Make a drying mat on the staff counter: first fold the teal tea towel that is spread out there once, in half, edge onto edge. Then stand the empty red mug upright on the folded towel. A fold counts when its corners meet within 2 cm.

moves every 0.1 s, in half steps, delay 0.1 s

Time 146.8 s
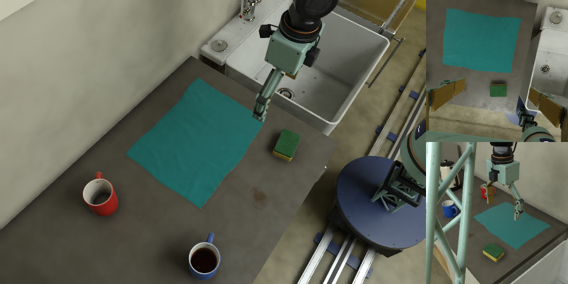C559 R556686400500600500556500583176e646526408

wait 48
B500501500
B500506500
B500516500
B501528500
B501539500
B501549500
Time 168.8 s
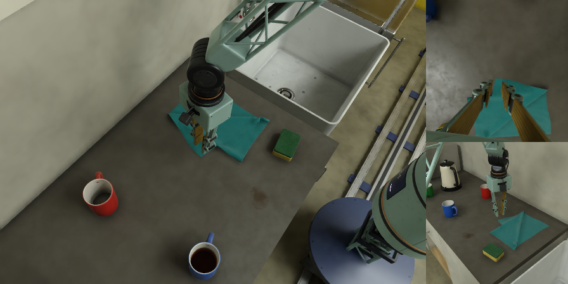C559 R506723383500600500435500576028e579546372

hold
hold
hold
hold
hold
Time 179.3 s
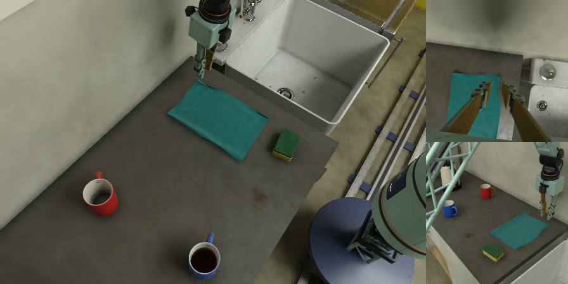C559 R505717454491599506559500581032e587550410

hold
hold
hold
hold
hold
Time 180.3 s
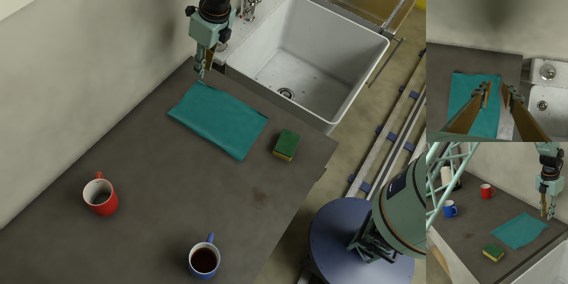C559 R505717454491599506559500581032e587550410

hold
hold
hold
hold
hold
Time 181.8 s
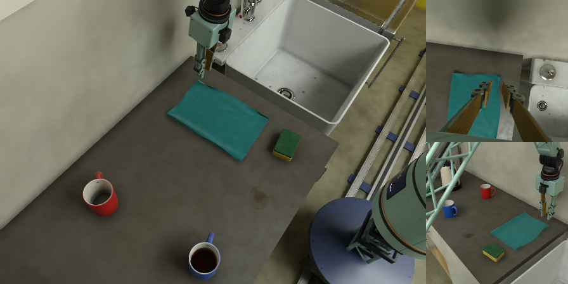C559 R505717454491599506559500581032e587550410

hold
hold
hold
hold
hold
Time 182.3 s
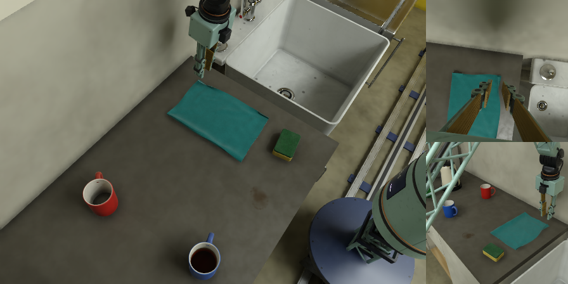C559 R505717454491599506559500581032e587550410

hold
hold
hold
hold
hold
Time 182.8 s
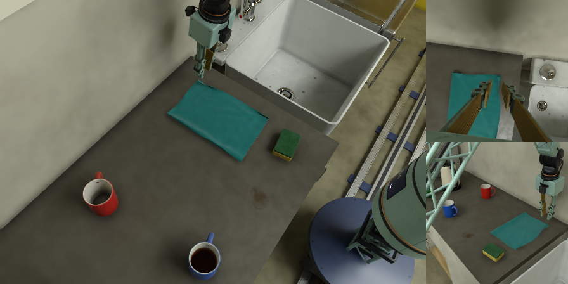C559 R505717454491599506559500581032e587550410

hold
hold
hold
hold
hold
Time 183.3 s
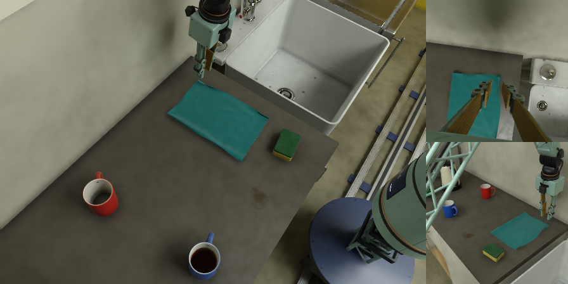C559 R505717454491599506559500581032e587550410

hold
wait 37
R499516504497500497496
R496534507494500492500
R493554510491500489500
R493562510491498486500
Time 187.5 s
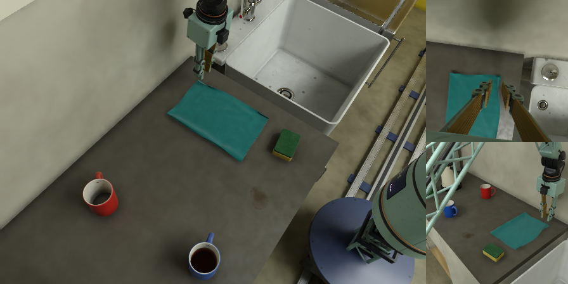C559 R505722454495600504559500581028e585553412

R496558510494500492500
R497550506
R501534501
R500524500
R500514500
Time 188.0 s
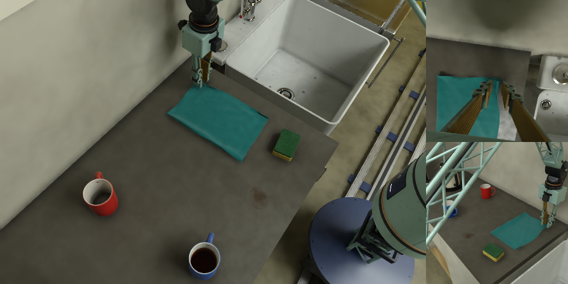C559 R504734456500600500559500581028e577565417

hold
hold
hold
hold
R500500500500500500472
R500502500
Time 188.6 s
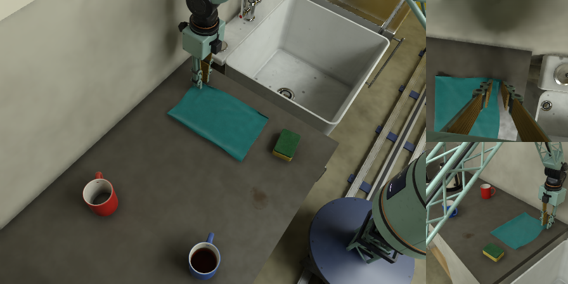C559 R504735456500600500559500581028e577566417

R500504500
R499504501
hold
hold
R500490503
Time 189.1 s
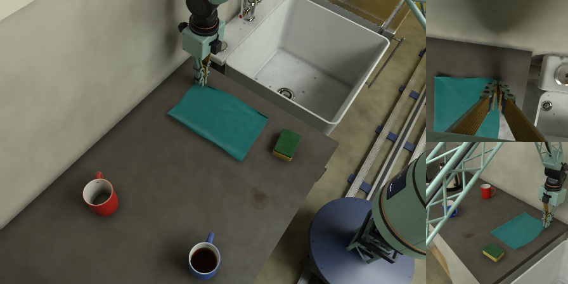C559 R504735456500600500559500581001e576566417

R500482506
R502492507
R502512507
R502518504
hold
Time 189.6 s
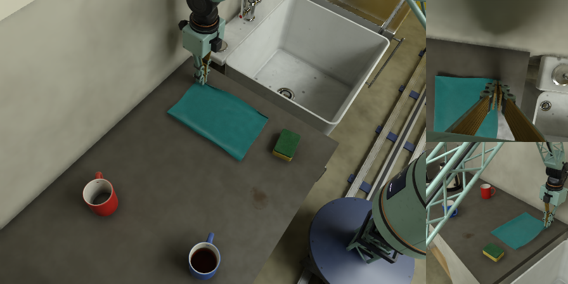C559 R504735457500600500559500581001e577566418

hold
hold
hold
hold
R500498500500500500530
R500496500
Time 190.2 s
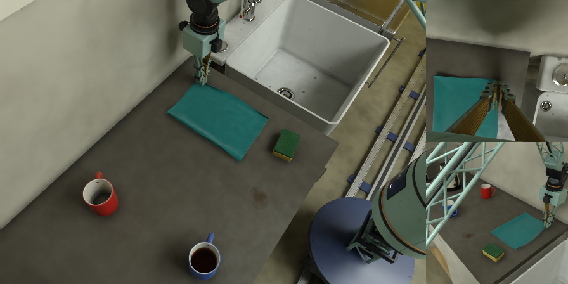C559 R504735457500600500559500581001e577566418

R500496500
R500494500
R500478500
R500460500
R500440500
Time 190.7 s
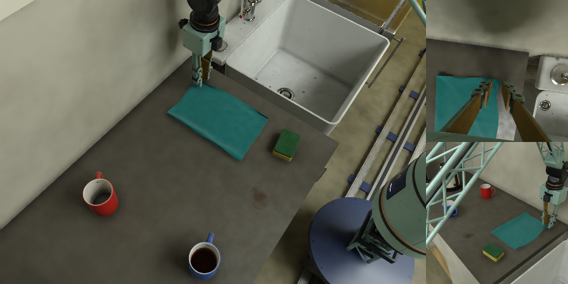C559 R504732457500600500559500581031e578565418

R500434500
R500440500
R500456500
R500480500
hold
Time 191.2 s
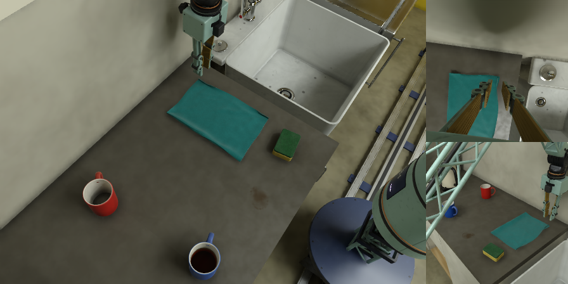C559 R504718457499600500559500581032e583557415

hold
hold
hold
hold
hold
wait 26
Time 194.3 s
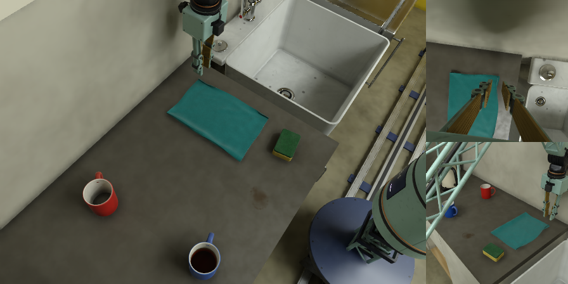C559 R504718457500600500559500581032e583556415

hold
hold
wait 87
R492488482500500500540
R484474461500500500540
R475458436500502500540
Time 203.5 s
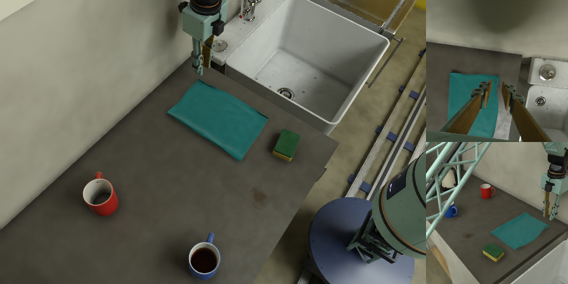C559 R504717456500600500559500581033e583556414

R468452422500504500540
R461450410500504497540
R456452403499504499540
R451466400499506499527
R448474400499506499500
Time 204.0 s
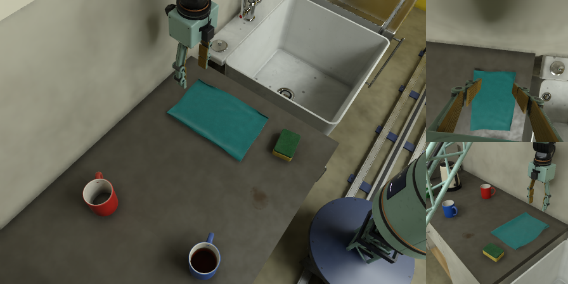C559 R495706436500600501561500579102e583550400

R442484400497508500500
R439492401497510500500
R438498399499510501500
R435502399499508501500
R436502401499508501500
